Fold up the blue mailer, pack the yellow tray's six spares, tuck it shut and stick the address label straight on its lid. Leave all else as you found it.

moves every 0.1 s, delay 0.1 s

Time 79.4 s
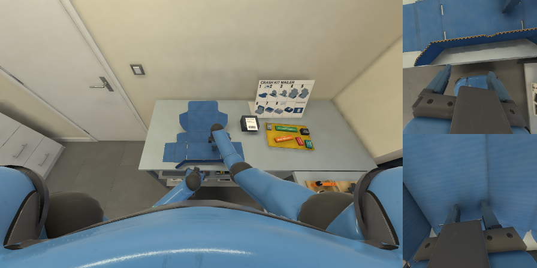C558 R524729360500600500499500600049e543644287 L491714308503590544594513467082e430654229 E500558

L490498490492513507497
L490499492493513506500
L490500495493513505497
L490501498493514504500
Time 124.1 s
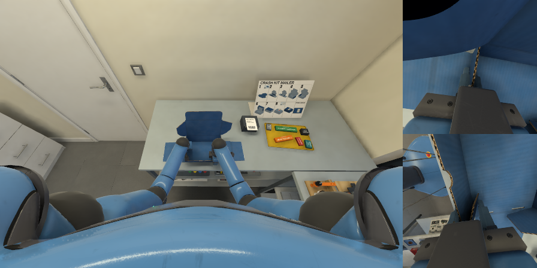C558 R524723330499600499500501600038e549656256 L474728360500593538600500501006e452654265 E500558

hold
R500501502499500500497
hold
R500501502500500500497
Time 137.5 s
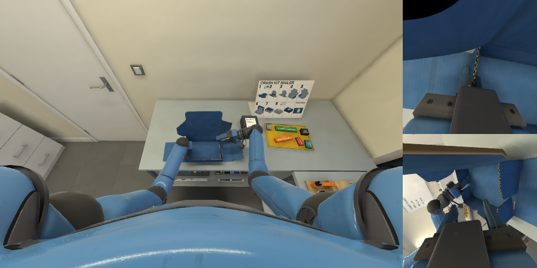C558 R531696354413550501550587499050e563649277 L474728361500593538600500501006e452654265 E500558

R527506502503506499500
R528507502503506499490
R528507502504506499500
R528507502504506499490
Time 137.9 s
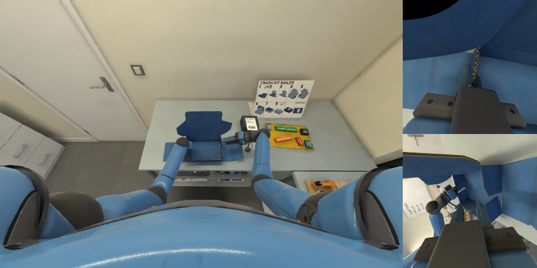C558 R543698353415551512551586499028e566650274 L473728361500593538600500501006e452654265 E500558

R529506502503506499500
R529506502503506499491
R528507502503506499500
R527507501503506499500
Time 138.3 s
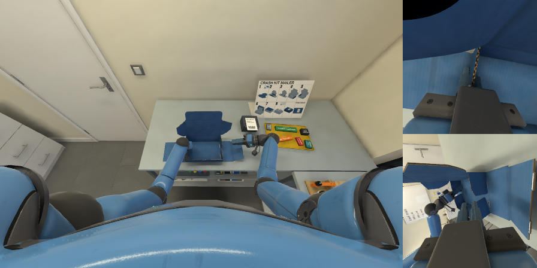C558 R554700353417551521552586499007e568651272 L474728361500593538600500501006e452654265 E500558

R527508502503506499500
R526511503503506498500
R526513503503505498500
R526514502503505498503
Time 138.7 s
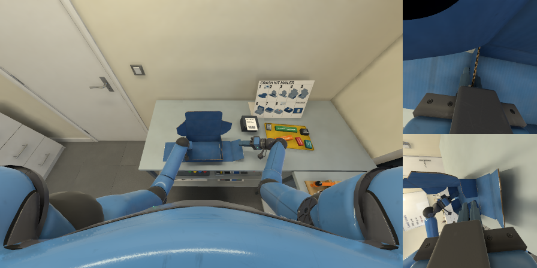C558 R567704353420551533554584499007e573650271 L473728361500593538600500501006e452654265 E500558

R525515502503505498503
R524516502503504497503
R521519502502504497503
R516523502501503498503
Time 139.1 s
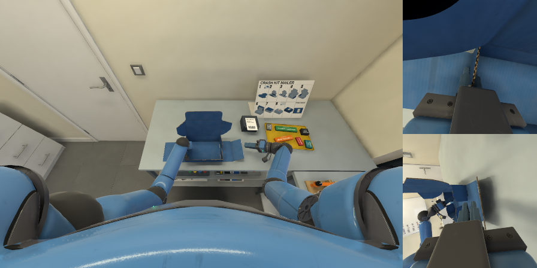C558 R578710353424551540556583500007e577648272 L473728360500593538600500501006e452654265 E500558

R508526502501502499503
R501527502500501500503
R490525501499500500503
R482519501499500499503
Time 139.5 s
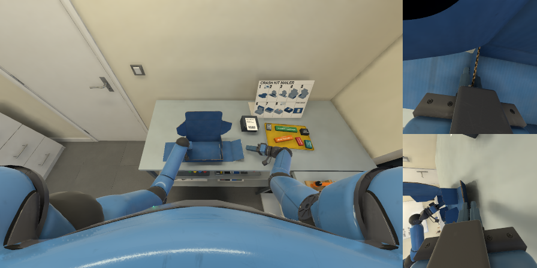C558 R580721353425551543556583499010e583644279 L473728360500593538600500501006e452654265 E500558

R477513501500500499496
R476508502
R481506502
R488505502
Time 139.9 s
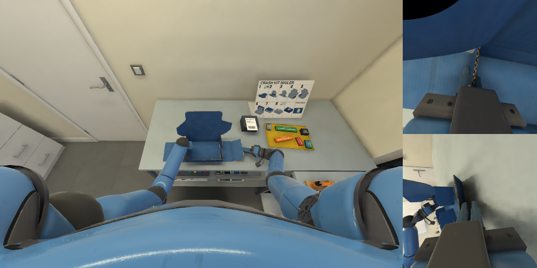C558 R571725353426551543557582500010e578647277 L473728361500593538600500501006e452654265 E500558

R490507501
hold
hold
hold
